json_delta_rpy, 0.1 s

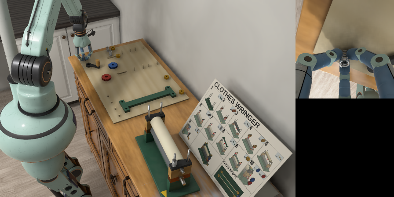R 297 423 29, 0 0 -100, -5 -100 0, 10, tips 0 -13 146, 11 6 146, -12 7 146. Base. Camera -50 -1070 1061, 33 67 -67, 90 -44 1

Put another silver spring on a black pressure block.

{"arm": {"position": {"x": 0.2, "y": -1.8, "z": 8.0}, "grip": 0.00}}
